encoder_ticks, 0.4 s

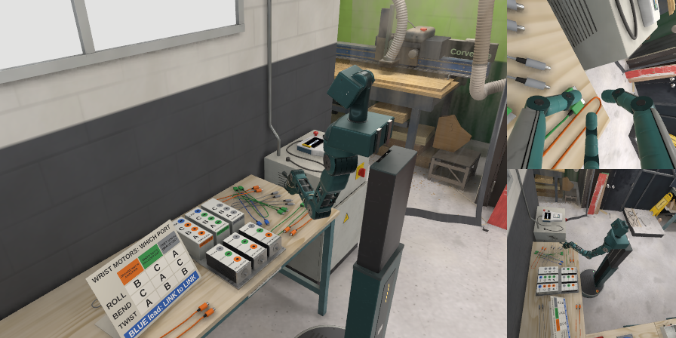R joints 36 19 83 2 -62 98, 469 -387 109, -1 -75 -66, -85 -35 41, 36, tips 0 -26 152, 23 13 153, -23 13 153. Torso joints 767. Base. Camera -479 1188 1252, 56 -68 -48, -78 -62 -2
2455,2269,2989,2068,1337,3160,36,0,-26,152,23,13,153,-23,13,153,767,0,0,2048

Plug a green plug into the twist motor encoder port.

2443,2265,2990,2066,1359,3195,37,0,-27,153,23,13,153,-23,13,153,767,0,0,2048
